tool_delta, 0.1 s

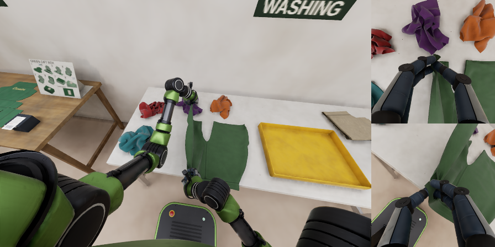R 20 666 199, -11 72 69, 81 -33 48, 0, tips 0 -6 145, 12 3 145, -12 5 147. L 36 581 628, 10 88 47, 98 0 -21, 0, tips 0 7 146, 12 -3 148, -12 -5 147. Base. Head 8 52. Camera 790, 0 79 61, 100 0 0

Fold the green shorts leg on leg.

R496508496499499510500t500531478i500478486m500472484 L505518495499501501500t500483491i500514493m500512495 B500500500
